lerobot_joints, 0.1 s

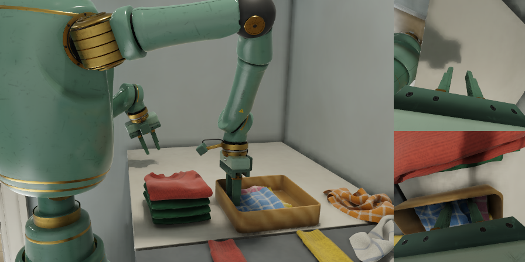R joints -64 137 19 114 92 -43 101, 363 -332 827, -5 -6 -100, 40 91 -8, 36. L joints 9 7 -37 128 48 -139 -19, 360 93 862, 35 -2 -94, 89 -30 34, 30. Torso joints 347. Base. Camera -233 -977 1222, 58 78 -24, 81 -59 1
{"right_j1.pos": -63.7, "right_j2.pos": 137.0, "right_j3.pos": 19.1, "right_j4.pos": 114.2, "right_j5.pos": 92.1, "right_j6.pos": -43.1, "right_j7.pos": 100.8, "right_grip.pos": 33, "left_j1.pos": 8.7, "left_j2.pos": 6.9, "left_j3.pos": -37.2, "left_j4.pos": 127.7, "left_j5.pos": 47.6, "left_j6.pos": -138.6, "left_j7.pos": -18.7, "left_grip.pos": 28, "t1.pos": 346.9, "forward.pos": 0.0, "left.pos": 0.0, "turn_left.pos": 0.0}

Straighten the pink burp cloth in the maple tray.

{"right_j1.pos": -63.7, "right_j2.pos": 137.0, "right_j3.pos": 18.9, "right_j4.pos": 114.2, "right_j5.pos": 92.4, "right_j6.pos": -43.3, "right_j7.pos": 100.7, "right_grip.pos": 30, "left_j1.pos": 8.7, "left_j2.pos": 6.9, "left_j3.pos": -37.2, "left_j4.pos": 127.6, "left_j5.pos": 47.6, "left_j6.pos": -138.6, "left_j7.pos": -18.7, "left_grip.pos": 28, "t1.pos": 346.8, "forward.pos": 0.1, "left.pos": 0.1, "turn_left.pos": 0.0}
